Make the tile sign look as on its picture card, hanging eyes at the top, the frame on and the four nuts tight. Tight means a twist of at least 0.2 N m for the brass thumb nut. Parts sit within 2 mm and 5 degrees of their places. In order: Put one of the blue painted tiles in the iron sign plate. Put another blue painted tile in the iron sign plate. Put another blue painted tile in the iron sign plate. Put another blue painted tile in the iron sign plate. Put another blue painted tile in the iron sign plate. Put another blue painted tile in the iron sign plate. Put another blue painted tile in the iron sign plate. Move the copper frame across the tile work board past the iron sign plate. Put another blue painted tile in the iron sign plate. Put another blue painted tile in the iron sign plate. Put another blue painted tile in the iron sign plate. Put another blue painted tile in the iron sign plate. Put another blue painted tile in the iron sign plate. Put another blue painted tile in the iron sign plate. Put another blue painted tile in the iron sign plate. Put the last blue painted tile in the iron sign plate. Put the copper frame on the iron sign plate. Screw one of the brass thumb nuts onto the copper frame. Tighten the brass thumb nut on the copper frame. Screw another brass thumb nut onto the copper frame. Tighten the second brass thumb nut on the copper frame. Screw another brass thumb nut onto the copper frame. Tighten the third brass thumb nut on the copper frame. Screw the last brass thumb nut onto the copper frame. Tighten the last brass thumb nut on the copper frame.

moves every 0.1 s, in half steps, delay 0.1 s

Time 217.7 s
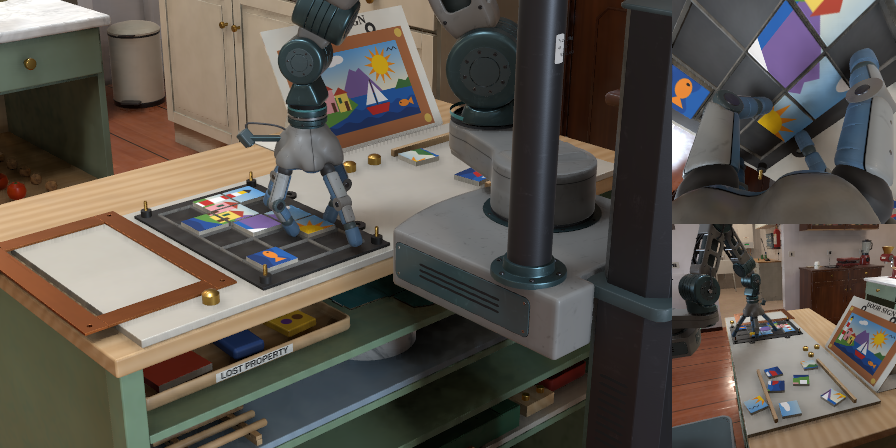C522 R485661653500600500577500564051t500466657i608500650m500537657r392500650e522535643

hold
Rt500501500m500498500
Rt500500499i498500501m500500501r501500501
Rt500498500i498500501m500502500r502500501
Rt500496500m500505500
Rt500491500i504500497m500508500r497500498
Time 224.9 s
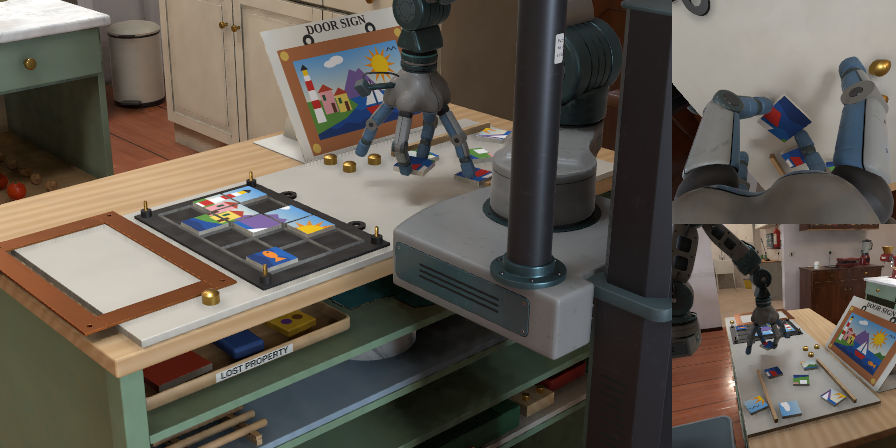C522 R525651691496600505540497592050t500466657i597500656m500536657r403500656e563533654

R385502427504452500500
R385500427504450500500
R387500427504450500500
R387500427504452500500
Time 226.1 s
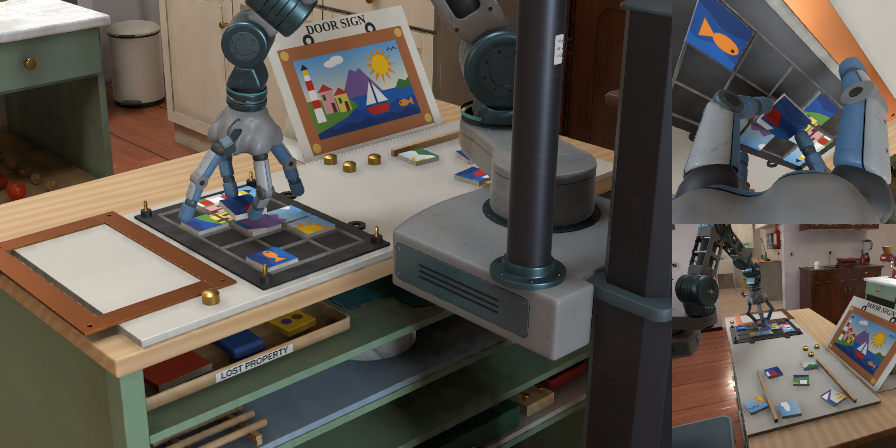C522 R458651649491599511443486581050t500466657i597500656m500536657r403500656e519539639

R471522481502488501500
R486524492
R498516499
R502508501
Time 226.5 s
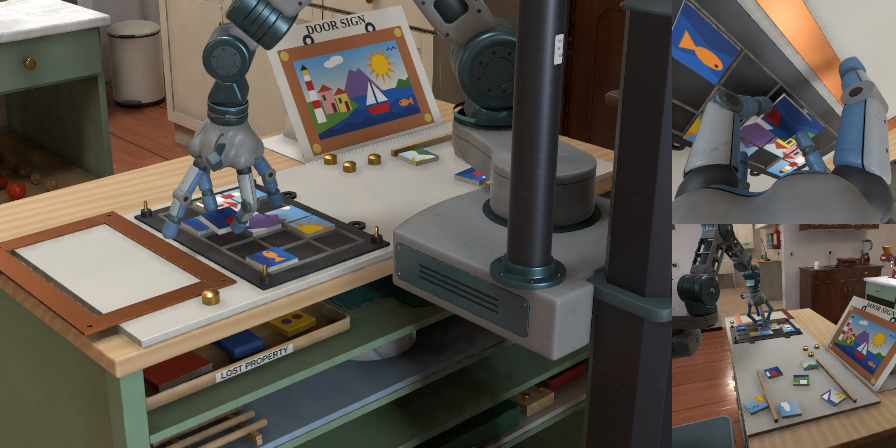C522 R452655645491599511437485576050t500466657i597500656m500536657r403500656e512542636

hold
hold
hold
R503512499i501500499m500494498r499500499
R505524498t500504499i503500498m500495499r497500498
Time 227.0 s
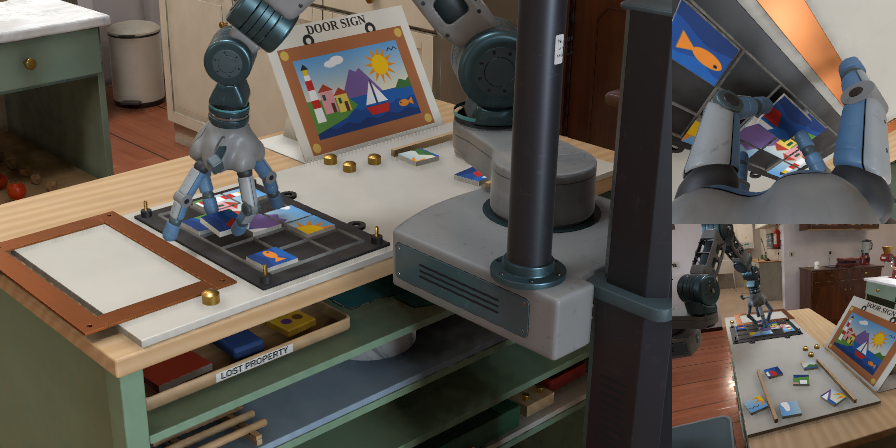C522 R452656645490599511437485576050t500466657i597500656m500536657r403500656e512542636

R503524497t500503499i505500497r495500497
R501514498i506500497m500496499r494500497
R500510500i506500497r494500497
R500508500i506500497r494500497
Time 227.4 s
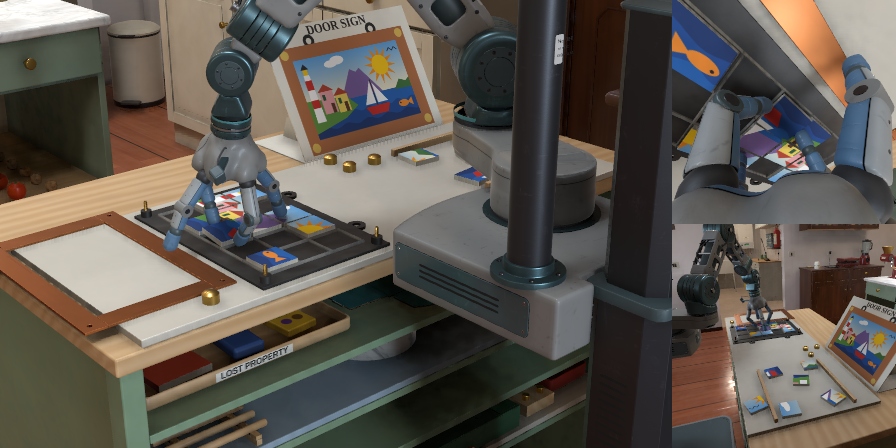C522 R453660645491599511437485576051t500466657i601500654m500536657r399500654e510544636

Rt500501500i505500497r495500497
Ri504500498r496500498
Ri503500498r497500498
Ri503500498m500496499r497500498
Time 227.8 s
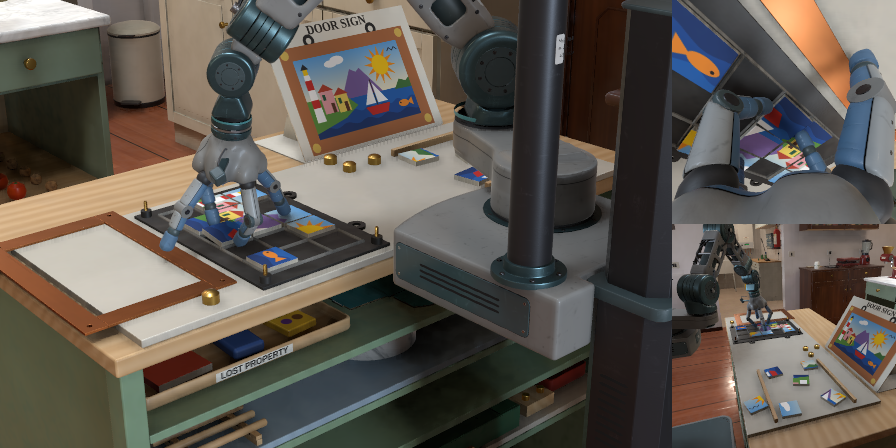C522 R453660645490599511437485576051t500467656i608500650m500537657r392500650e509544636

hold
Ri501500500m500498499r499500500
Rt500499500i499500501m500499500r501500501
Rt500498500m500502500
Rt500495500m500504500
Rt500491501i503500498m500507500r497500497
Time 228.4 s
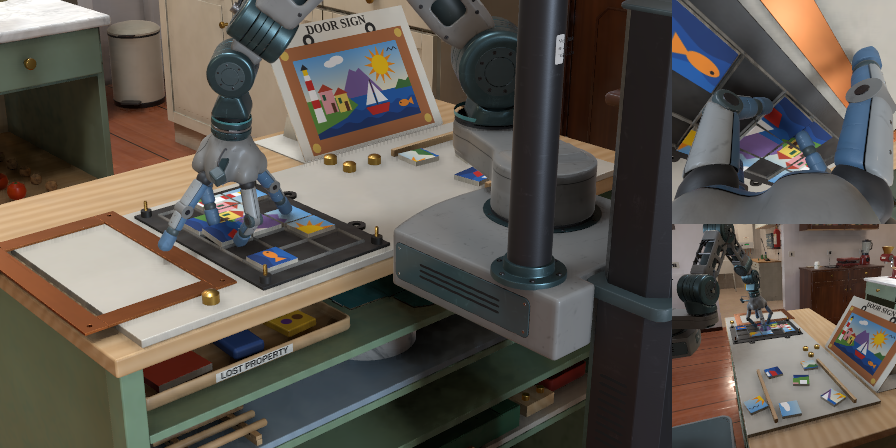C522 R453660645490599511437485576052t500467656i609500649m500538657r390500650e509544636

Rt500488502i509500493m500508501r491500493
Rt500487502i512500491m500507500r488500491
Rt500486502i511500492m500501500r490500492
R502500496t500485503i507500494r493500495
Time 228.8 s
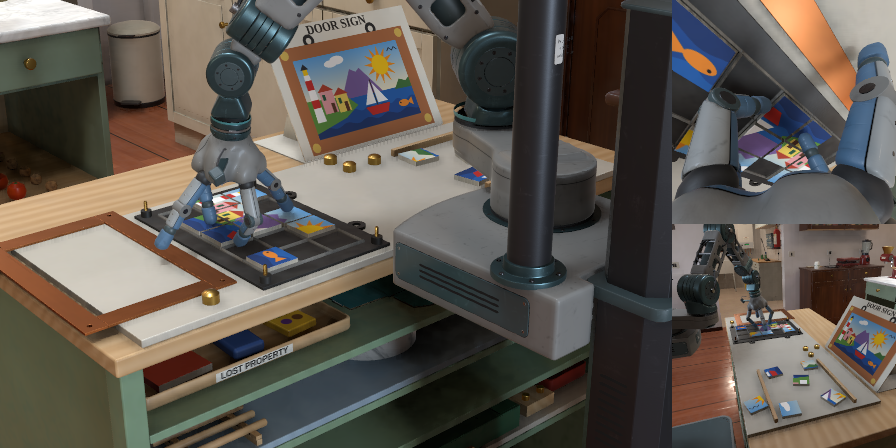C522 R453660645490599511437485577062t500464655i616500645m500545657r384500644e509544636

R503490497t500485503m500498500r496500497
R506476500499498497500t500487503i502500498r497500498
R512462507495498496500t500495501
R525458519490500492500t500505499
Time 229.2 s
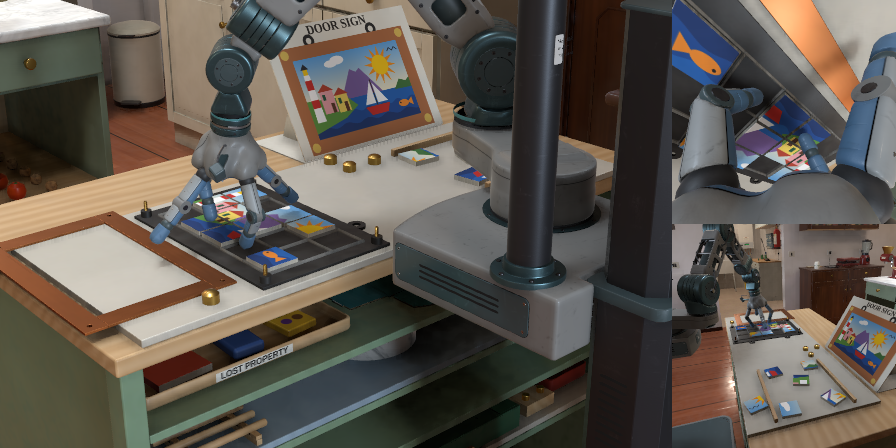C522 R453658645491599511437486576076t500449658i623500639m500544657r377500639e511543636

R542466530489500491500t500508499
R560480542489498491500t500507499
R581492555489498491500
R595500563492498492500t500502500
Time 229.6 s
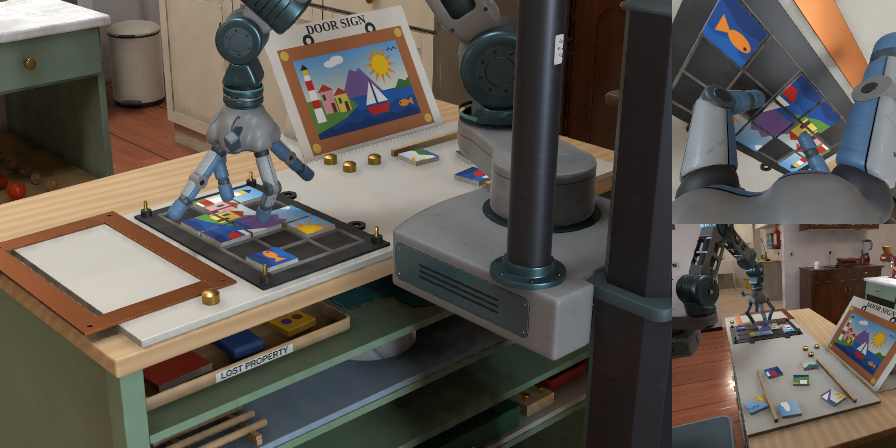C522 R461651650496600504435495576070t500455658i624500638m500544657r376500638e519539641

R602502568495496496500
R604500569499496497500
R607500570501496498500
R610500569e580492522
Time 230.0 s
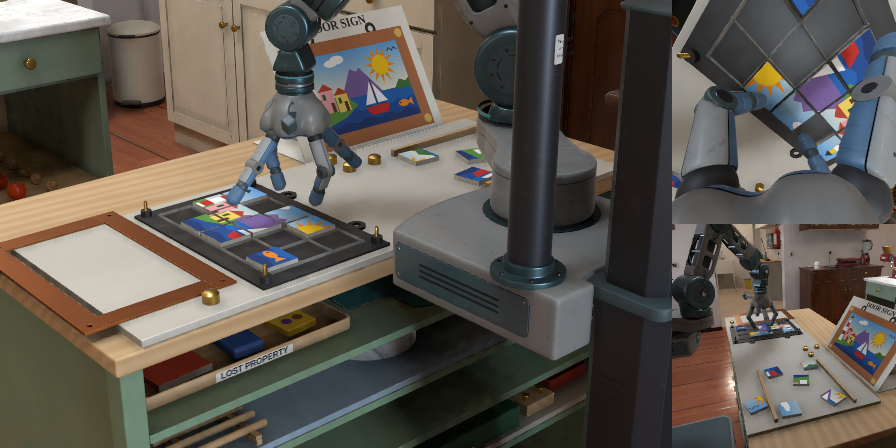C522 R482651664499600500433500575068t500456658i624500638m500544657r376500638e533536648

R608500568500498500500
R608500568500496500500
R605500570
R605500570501496498500
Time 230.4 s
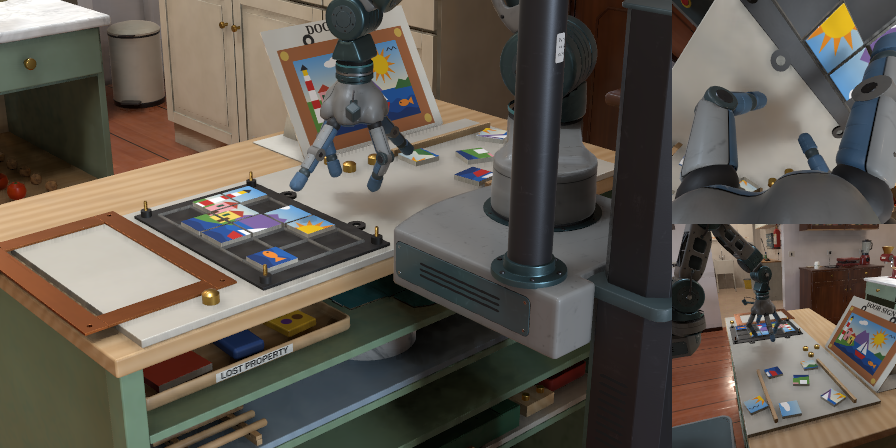C522 R505651678499600500431500573068t500457658i624500638m500544657r376500638e549534652

R605500570
R605502570501498498500
R605502570501496498500
R604500569
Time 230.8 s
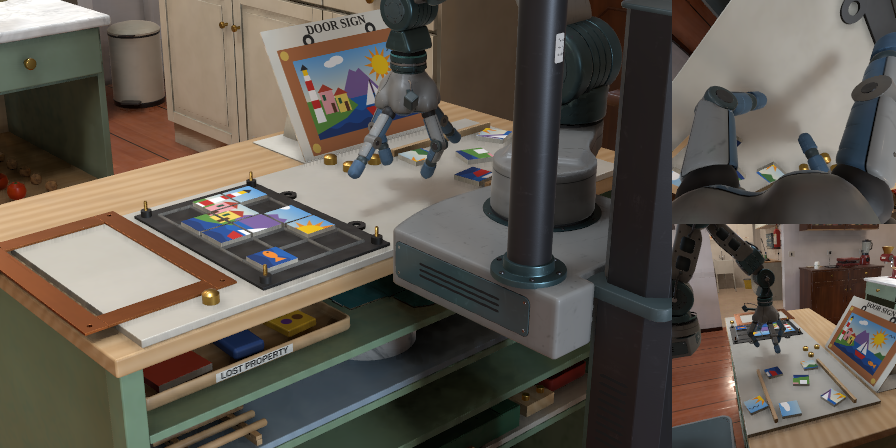C522 R527651693500600500429500571068t500457658i624500638m500544657r376500638e561534656

R601498565500498500500
R589504556500498500500
R573512548501498498500
R551520534
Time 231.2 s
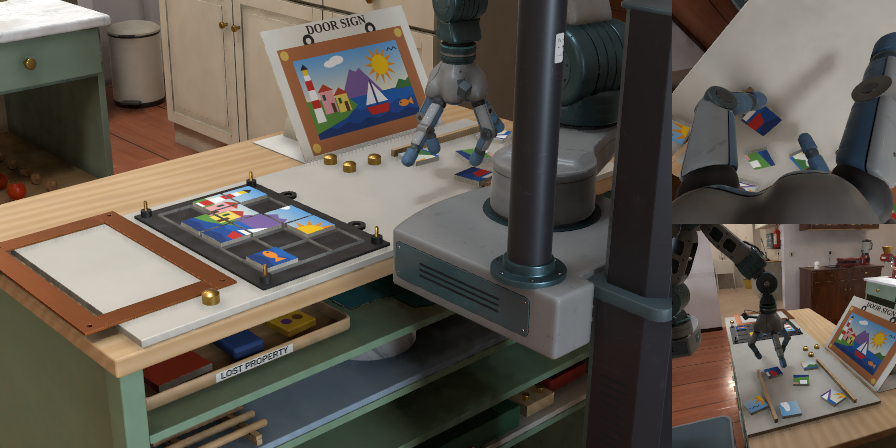C522 R548651706499600499428500569068t500457658i624500638m500544657r376500638e571535660

R532524522e513518521
R517522511
R507512505
hold
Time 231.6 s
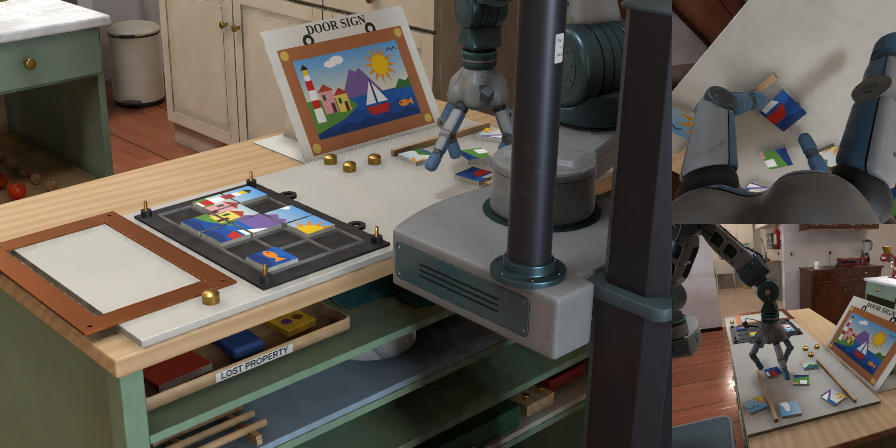C522 R556656711500600500427500569068t500457658i624500638m500544657r376500638e574539665

hold
hold
R500520500t500505500m500495500
R501540503m500490500
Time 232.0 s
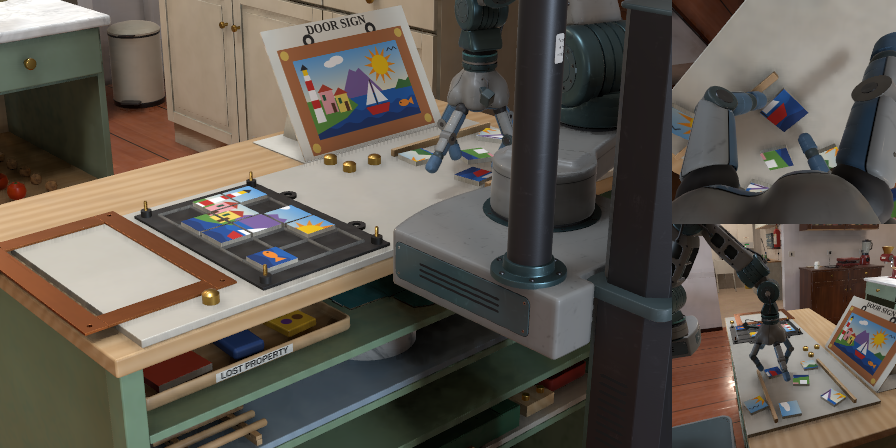C522 R556656712500600500427500569068t500457658i624500638m500544657r376500638e574539665

R501540503t500505500
R500528500t500505500m500496500
R501516498t500501500
Rt500504499i499500501m500494498r501500501
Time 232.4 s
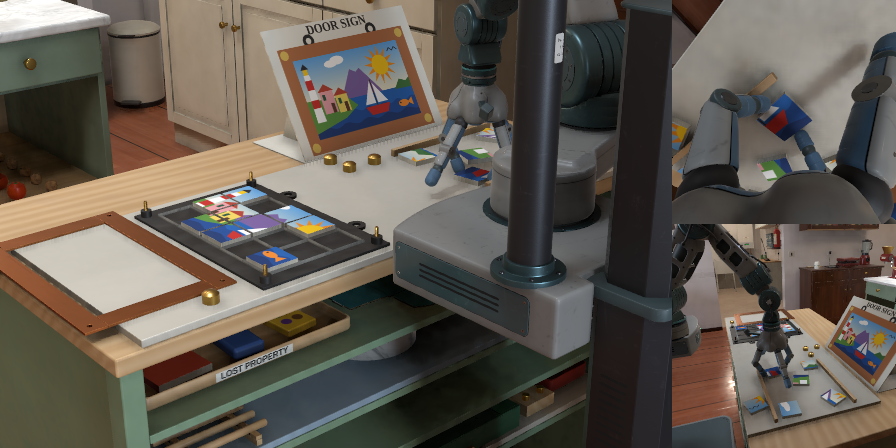C522 R556662712500600500427500569053t500464657i624500638m500536657r376500638e573542669

Rt500507498i495500504m500487496r505500504
Rt500509497i493500506m500485495r507500506
Ri493500506r507500506
R501510498t500507498i493500505m500488497r507500505
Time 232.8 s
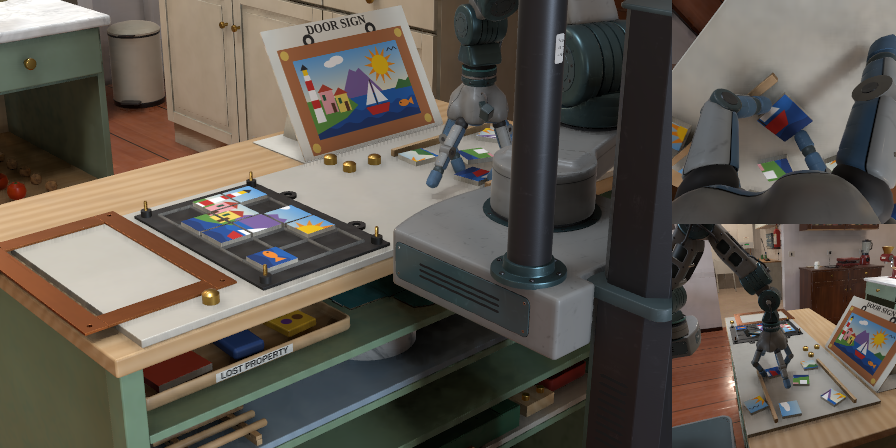C522 R556663712500600500427500569051t500465656i620500642m500535656r380500642e572542670

R501506498t500506499i493500505m500489498r507500505
R499502497t500505499i493500505m500490498r507500505
R499500497i493500505m500491498r507500505
R499492497i493500505r507500505
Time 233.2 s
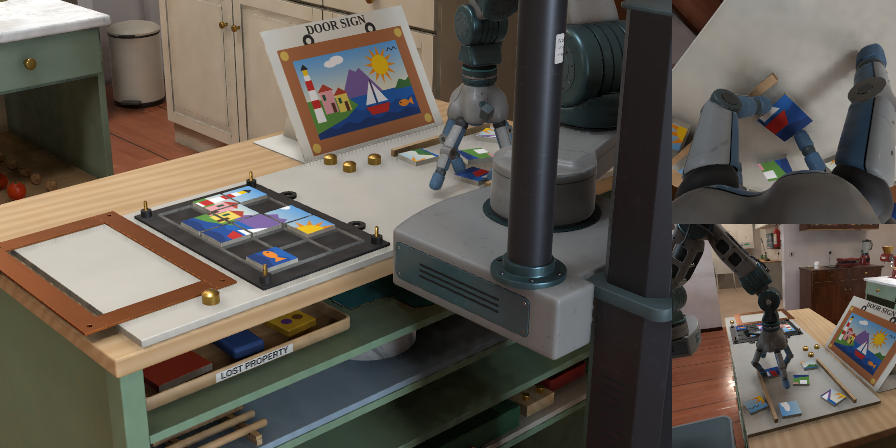C522 R556663712500600500427500569050t500465656i612500648m500535657r388500648e573542669

R499480497i494500504r507500504
R500476500t500504499i497500502m500493498
R500486500
Ri501500499r504500502
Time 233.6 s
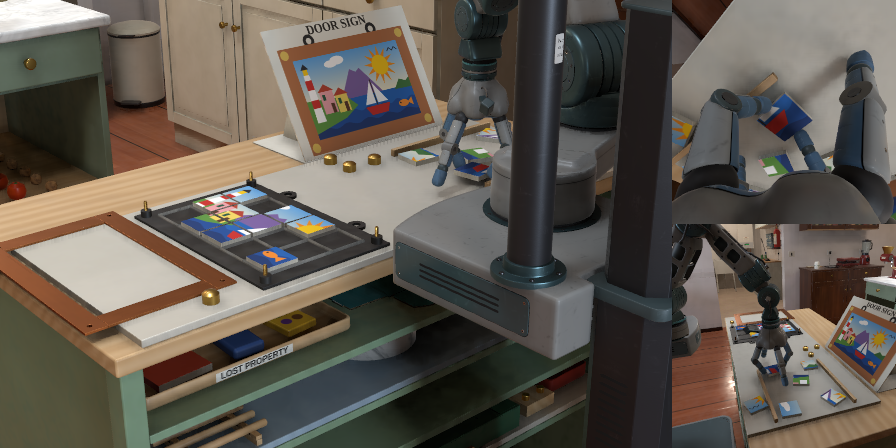C522 R556660712500600500427500569050t500465656i605500653m500535657r396500653e573540667

Rt500505499m500492498r504500502
hold
R499496497i497500501r503500501
R494480493500496500500
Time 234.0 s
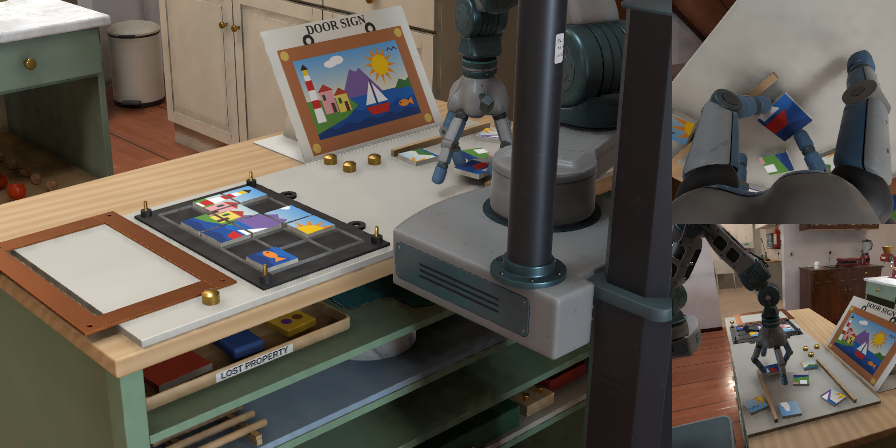C522 R556659712500600500427500569050t500465657i606500652m500535657r400500655e573540667

R484464487500492500500i495500502m500491497r502500501
R467460475500486500500i495500503
R451468460500480500500
R434484445500472500500
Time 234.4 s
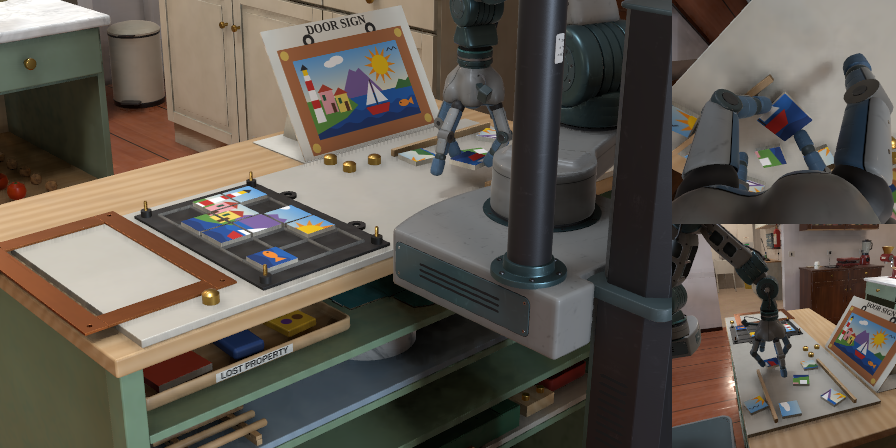C522 R553653709500600500424500565050t500465657i601500654m500534657r402500656e573537662

R420494432500464500500
R410498424498460499500
R405500420498458499500
R404500419497456501500
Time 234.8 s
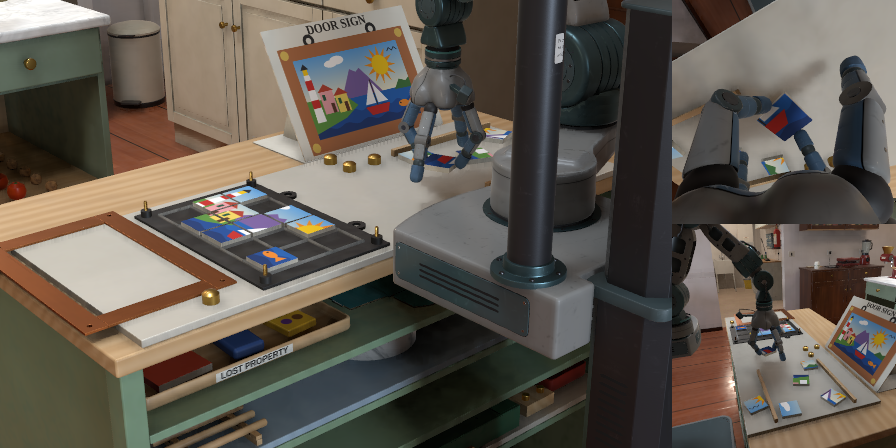C522 R537651696500600500410500544050t500465657i598500656m500534657r402500656e567534655

R401500420499456502500
R402500418500458500500
R402500418500458500500e449506481
R402498418498458499500
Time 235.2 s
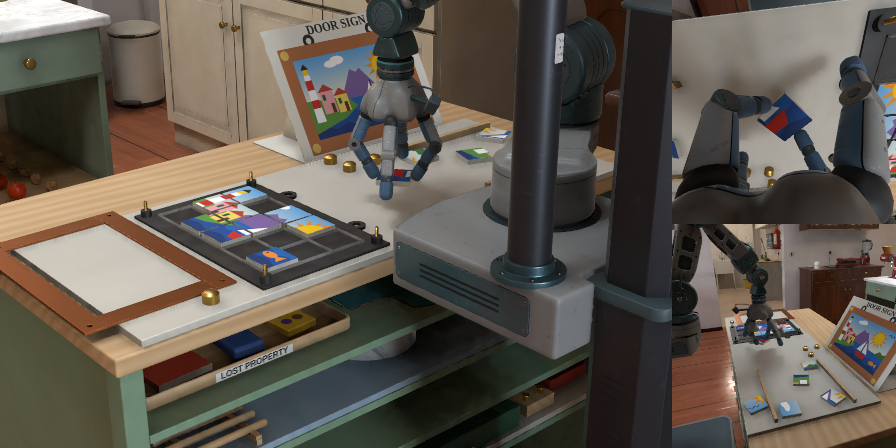C522 R516651679500600501401500515050t500465657i598500656m500534657r402500656e557533651

R404496419497458501500
R401500420499456502500
R401502420499456502500
R404500419500458500500
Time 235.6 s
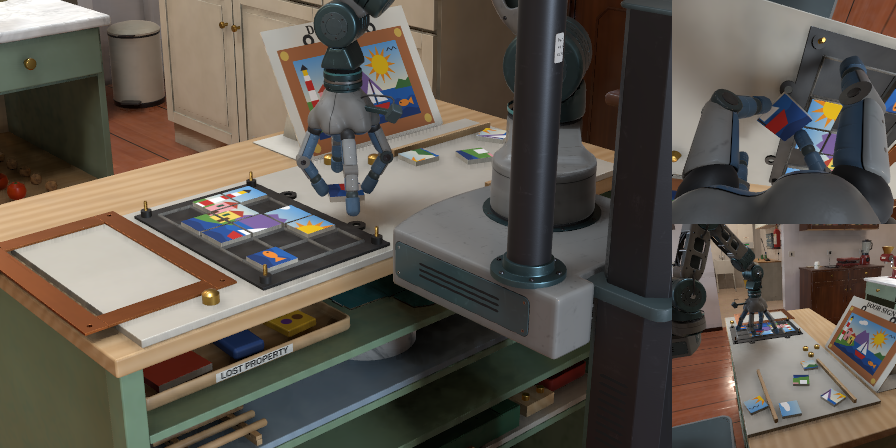C522 R495651662500600500401500483050t500465657i598500656m500534657r402500656e544534647

R405498420500458500500
R409500421499458502500
R415502428499462502500
R428502440499468502500
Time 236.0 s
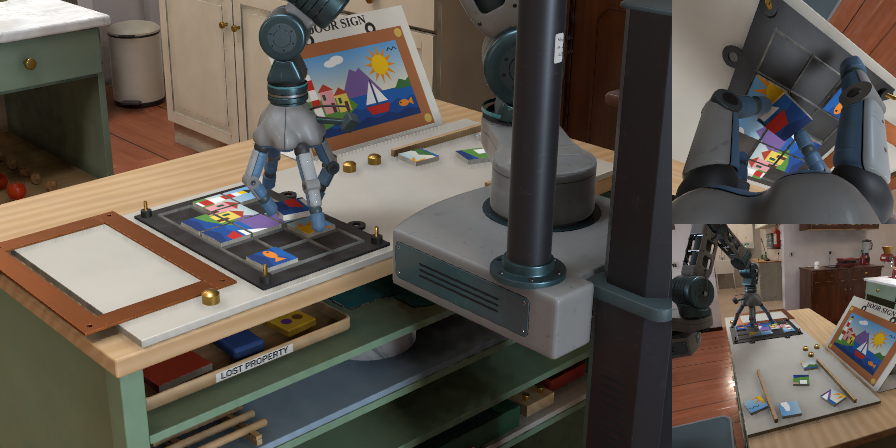C522 R476651645501600500411501454050t500465657i598500656m500534657r402500656e529537641

R440506451499476502500
R460516466499484502500
R478524480500490500500
R490522492500494500500
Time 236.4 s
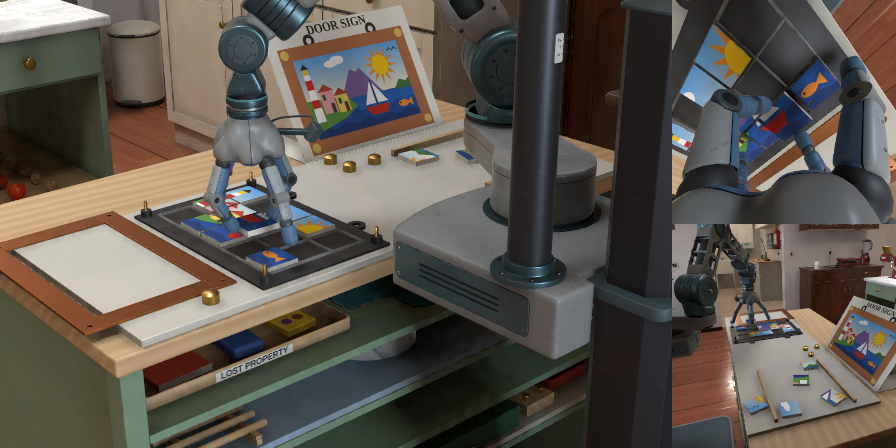C522 R463653635500600500421500438050t500465657i598500656m500534657r402500656e518540637

R496516498
R500508500
hold
hold
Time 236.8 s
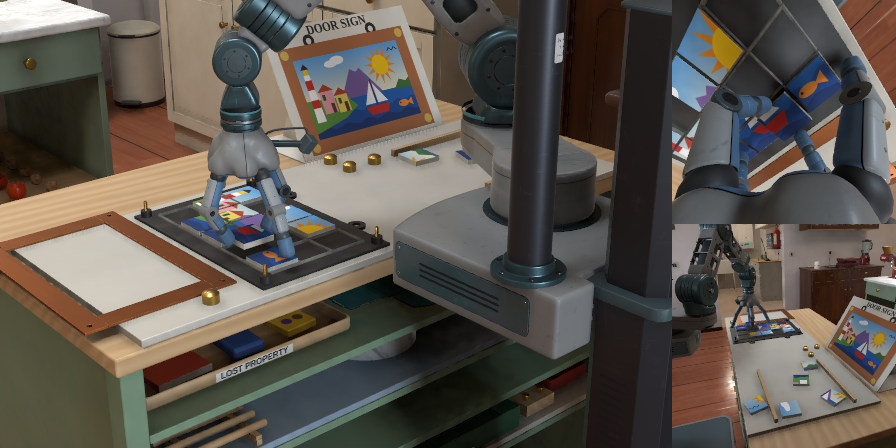C522 R461656633501600500423500436050t500465657i598500656m500534657r402500656e514542636

hold
R500512504i501500499m500493498r499500499
R498524506t500504499i502500498m500494498r497500498
R498524506500502500500t500503499i504500497r495500498
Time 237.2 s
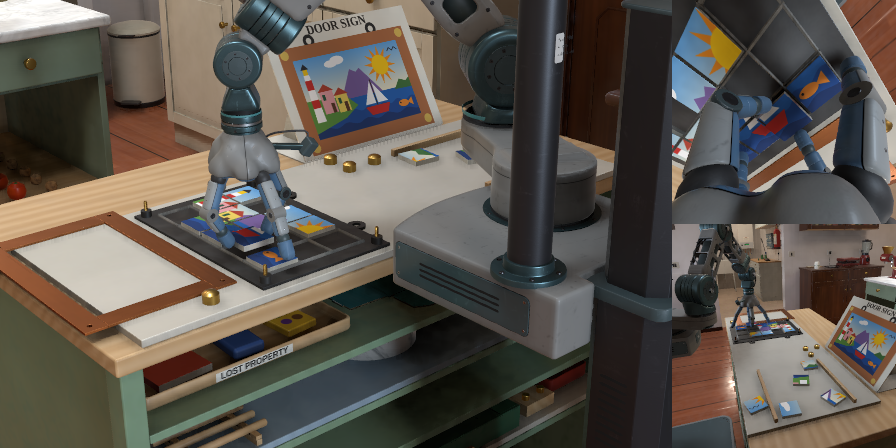C522 R461658634500600500423500436050t500465657i599500656m500534657r402500656e514543636

R499514502i505500497m500495499r494500497
R500508500i506500497r494500497
R499510502i506500497m500496499r494500496
Rt500503500i505500497r494500497
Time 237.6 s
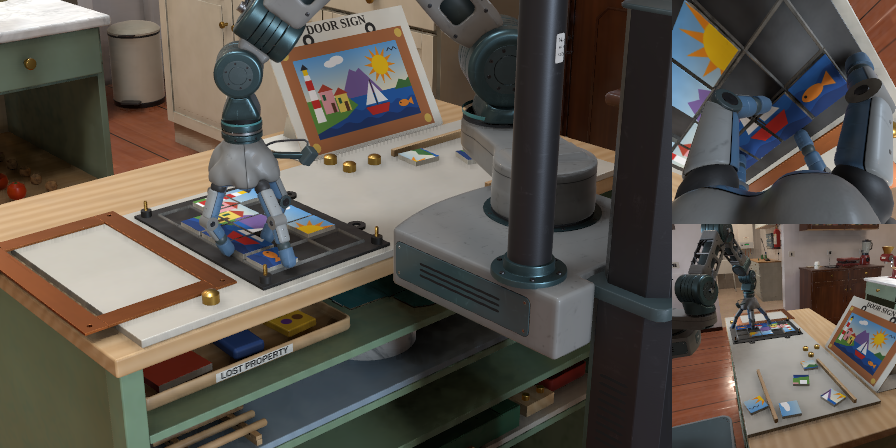C522 R461661634500600500422500437051t500465657i604500652m500535657r397500653e512544636

Ri504500498r494500497
Rt500502500i503500498r495500497
Ri503500498
hold
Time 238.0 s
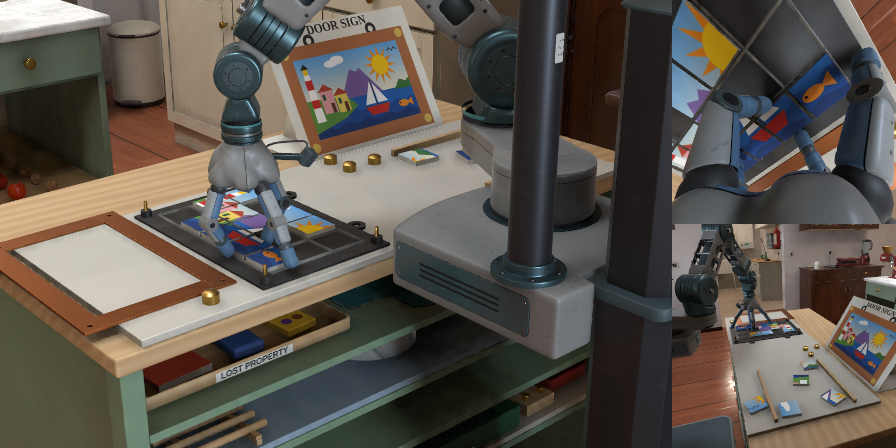C522 R461661634500600500422500437051t500465657i609500650m500535657r391500650e512544636

Rt500501500i501500500m500498500
Rt500501500i499500501m500501500r501500501
Rt500498500m500502500
Rt500495500m500505500
Rt500492500i503500497m500508500r497500498
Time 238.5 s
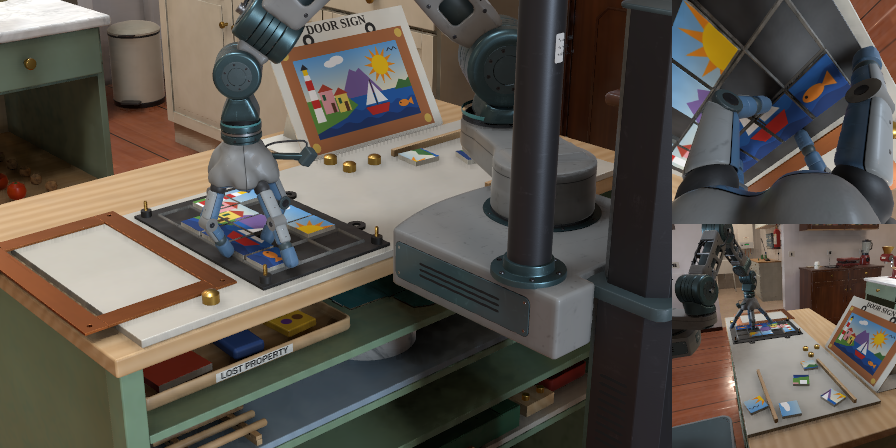C522 R461661634500600500422500437052t500464657i610500649m500536657r390500649e512544636

Rt500491500i509500493m500509500r494500496
Rt500492500i512500491m500509500r493500495
Rt500494500i510500492r489500491
R502496501t500496501i507500495m500505501r493500494
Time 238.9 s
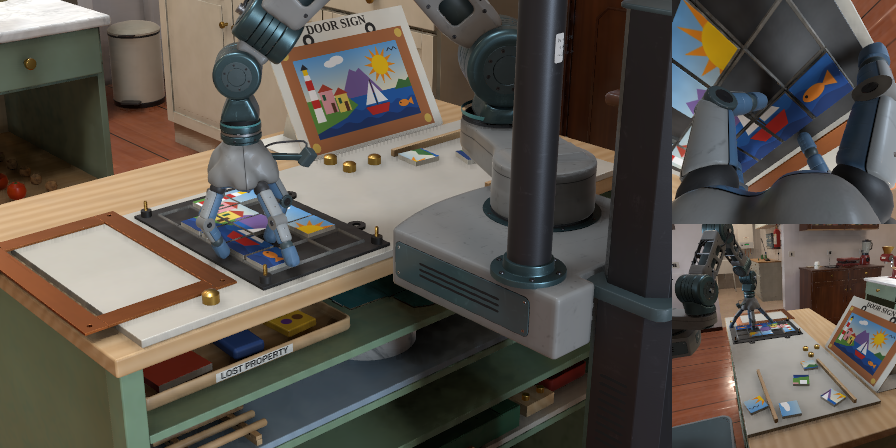C522 R461661634500600500422500437067t500457657i616500644m500543657r385500646e511545636

R502486501t500501500i504500497m500497500r493500494e516496502
R505470504t500509499i498500502m500487498r499500499
R511458511500498500500t500516496i494500505m500477494r504500504
R520458525t500502500i501500499m500497500r499500499
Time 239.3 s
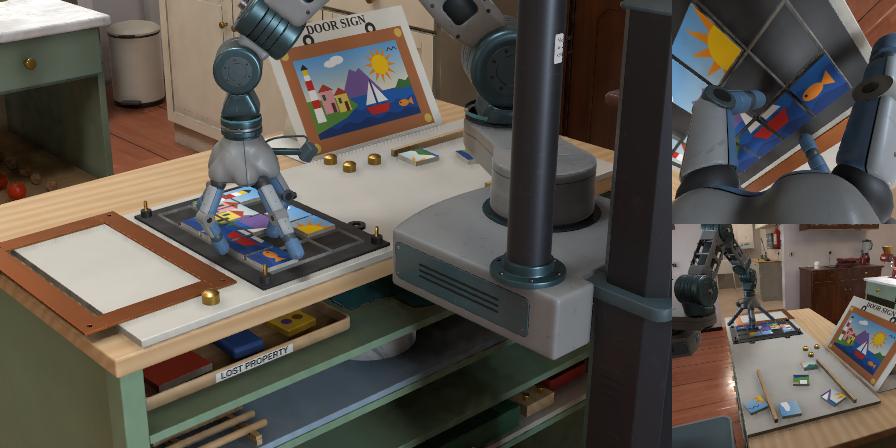C522 R461658635500600500422500437066t500456657i623500639m500542657r378500640e514544637

R534466542500496500500t500495502m500508502r497500497
R552478563500494500500
R567488579500494500500t500496501r498500498
R577496592500492500500
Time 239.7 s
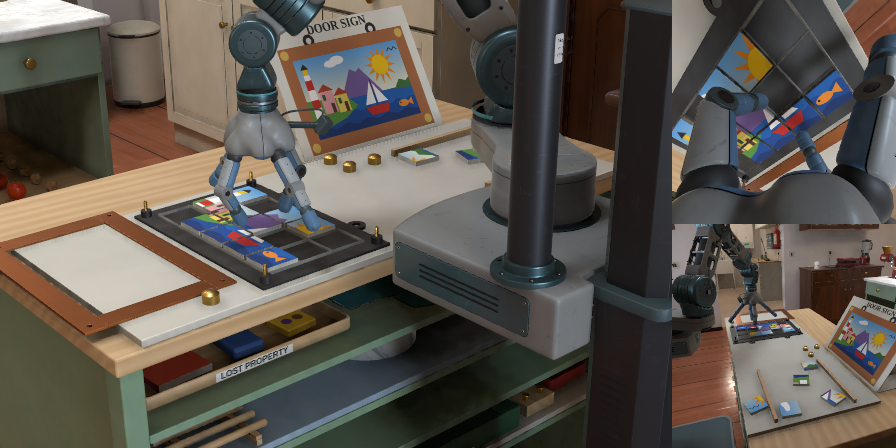C522 R468651643500600500424500434063t500458658i623500639m500540657r377500639e524539640

R582500601500492500500i501500499
R585500604501492498500m500501500
R586500607501492498500
R586500605501492498500
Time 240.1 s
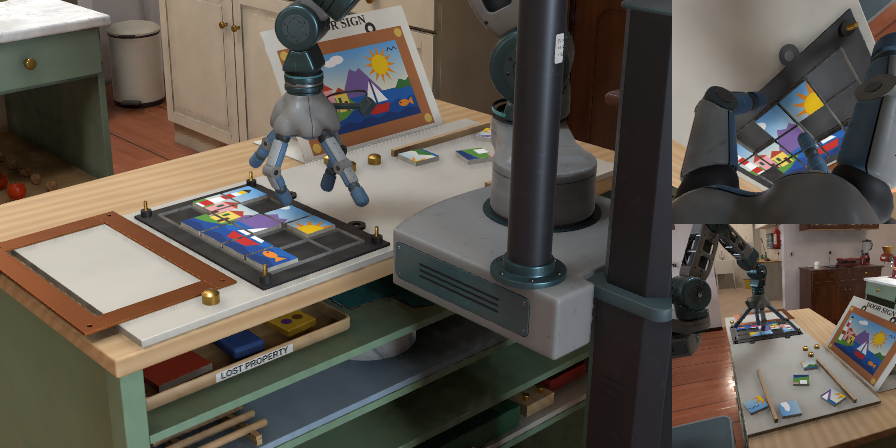C522 R485651663500600500428500430067t500457658i624500638m500543657r376500638e536537648

R586500605500492500500
R584500606500492500500
R584500606500492500500e549512540
R586500605501492498500e547514539
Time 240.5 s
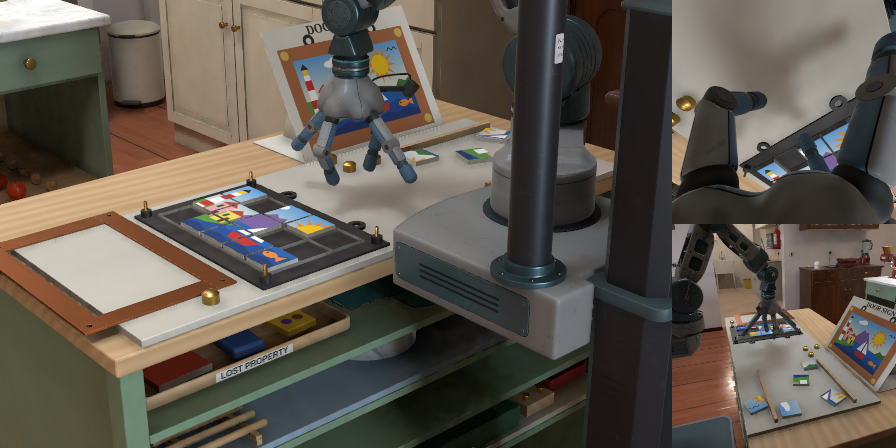C522 R503651685500600499433499426067t500457658i624500638m500543657r376500638e547537656

R588500606503492499500e542514539
R585502604502492501500e539516542
R585502604502492501500e538520544
R586498605503492499500e538522544
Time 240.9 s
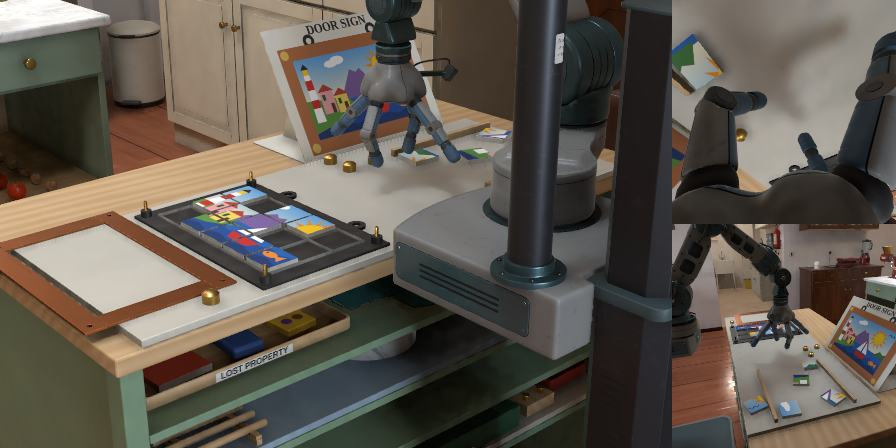C522 R521651707500600499438499422067t500457658i624500638m500543657r376500638e557540665

R586496605503492499500
R584498606500492500500
R584500606500492500500
R584502606503490499500
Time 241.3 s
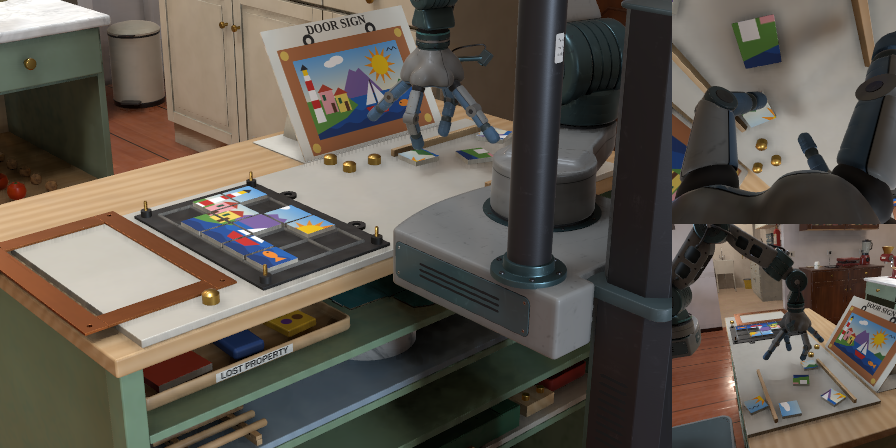C522 R539650729500600499443499418067t500457658i624500638m500543657r376500638e564545675

R585502604503490499500
R584502602503492499500
R579504597502494501500
R570508587502494501500
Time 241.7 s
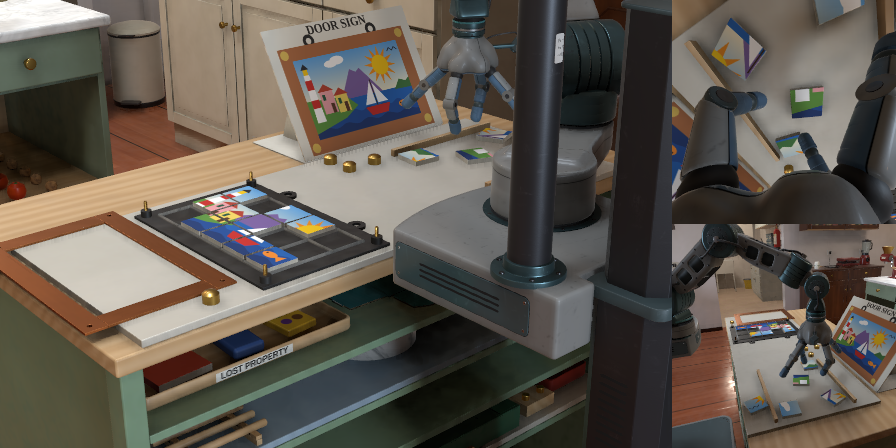C522 R557651751500600499449499414067t500457658i624500638m500543657r376500638e571555688

R557514571503494499500
R541520554503496499500
R525526534503498499500
R511524520
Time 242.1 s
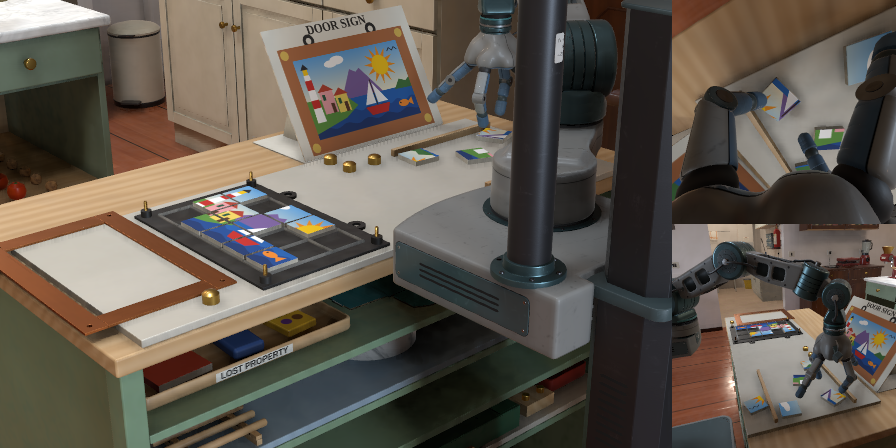C522 R570653766500600499453499412067t500457658i624500638m500543657r376500638e575569697

hold
hold
hold
hold
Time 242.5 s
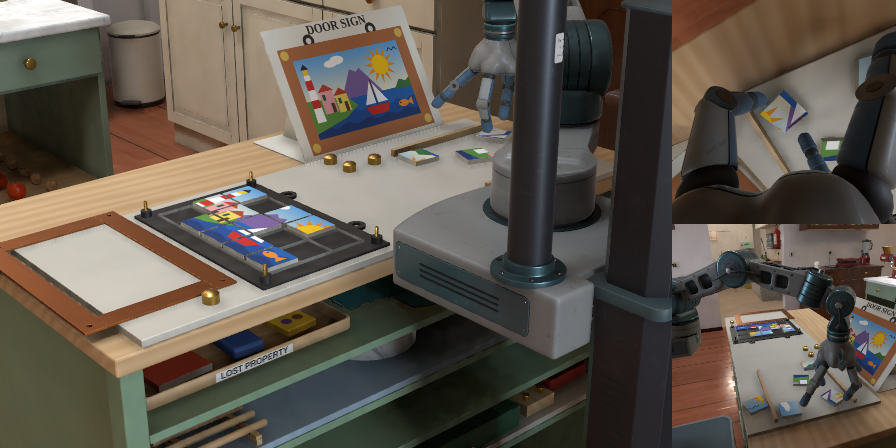C522 R572656769500600500453500412067t500457658i624500638m500543657r376500638e575572699

R497520501t500505500m500495500
R496538500
R496540500500498500500t500505500
R498528499t500505500m500495500
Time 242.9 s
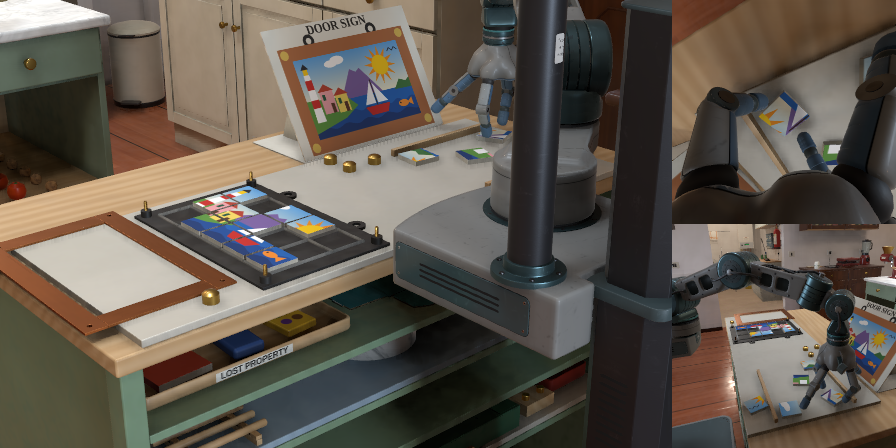C522 R571660769500600500453500412061t500460658i624500638m500540657r376500638e574574700

R500514500t500505500m500495500
hold
hold
Rt500502499m500498499
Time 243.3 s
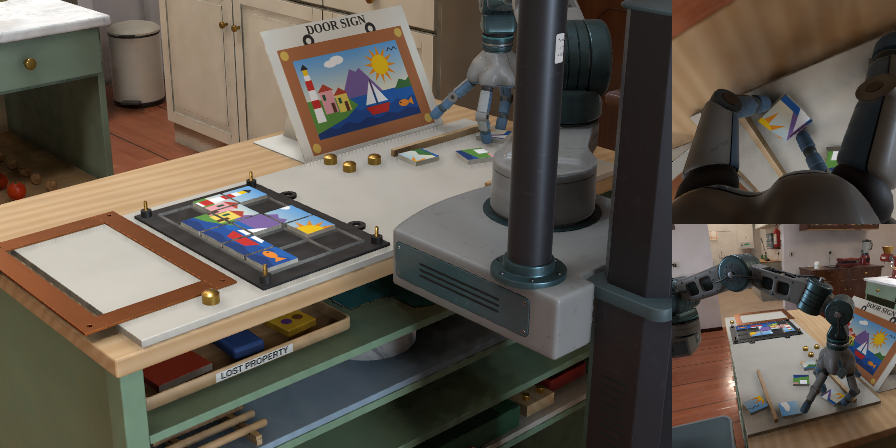C522 R571662769500600501453501411057t500463658i624500638m500539658r376500638e574575700

Rt500506498i498500502m500492498r502500502
R499512497t500510497i493500506m500486496r507500506
R499508497t500511497m500484496
R500504500t500507498i493500506m500487497r507500506
Ri493500505r507500505
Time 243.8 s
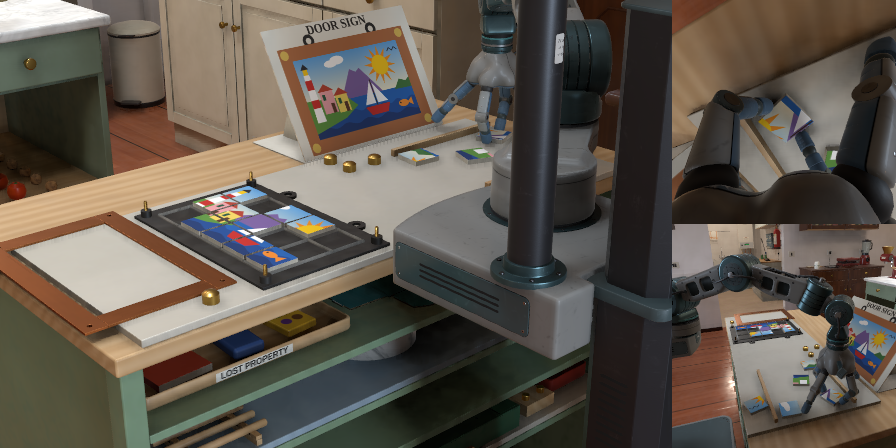C522 R571663769500600500454500411050t500467657i618500643m500537657r382500643e574575700

R502502501i493500505r507500505
R502500501i493500505r507500505
R502492501i493500505r507500505
R502480501i493500505m500487496r507500505
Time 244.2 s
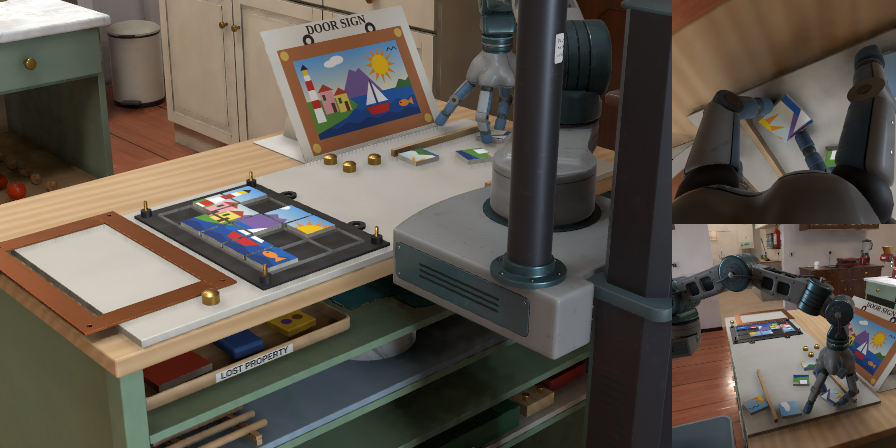C522 R571662769500600500454500411050t500467657i611500649m500536657r389500649e574575700

R500476500i494500504m500488496
R498484499i497500502r502500501
Rr498500499
hold
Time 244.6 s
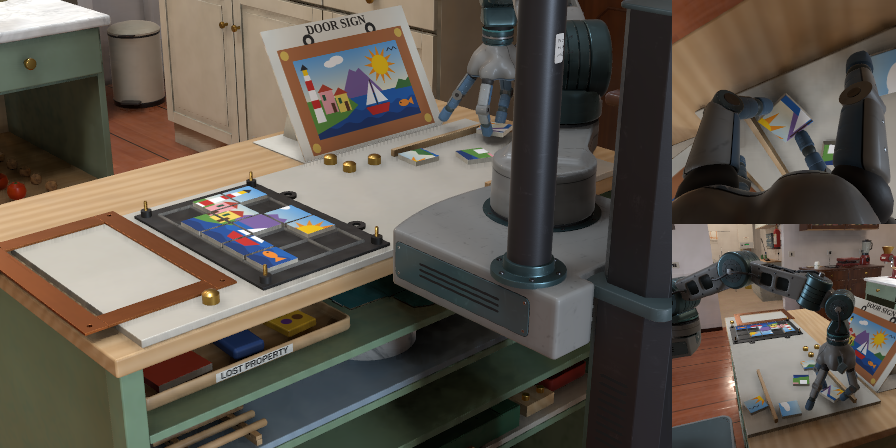C522 R571659769500600500454500411050t500467657i605500653m500536657r395500653e574573700

Ri501500499r500500499
R498496499500502500500r499500499
R494480493500504500500m500489497
R485464483500508500500t500505499i498500501m500490497r504500502
R473460465502516501500i496500502e500448470
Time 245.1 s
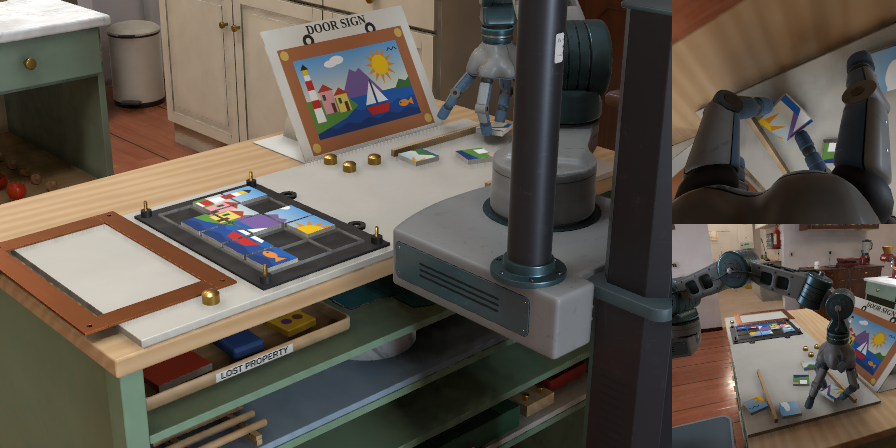C522 R571658768500600500452500412050t500467657i605500652m500536657r393500651e574572699

R461470447501524503500r505500503e498440462
R445482428501532503500i497500502m500491497r505500502e490434450
R431494411501538503500i497500501r504500502
R421500398501544503500
